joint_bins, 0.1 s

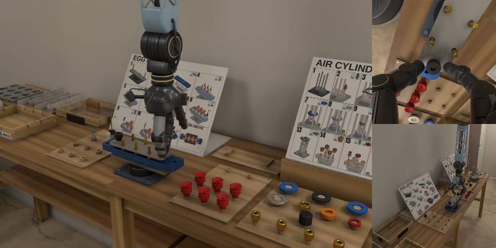R joints 9 71 0 106 -8 3 -22, 603 -90 897, 0 0 -100, 94 35 0, 33, tips 0 -29 176, 30 125 157, 0 27 178, -30 125 157. Torso joints 874. Base. Camera -279 -722 1381, 79 50 -36, 53 -85 -1

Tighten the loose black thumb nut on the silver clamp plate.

128 128 128 128 122 128 122 54 128 128 128 128 128 128 128 128 128 128 128 128 128 128 128 128
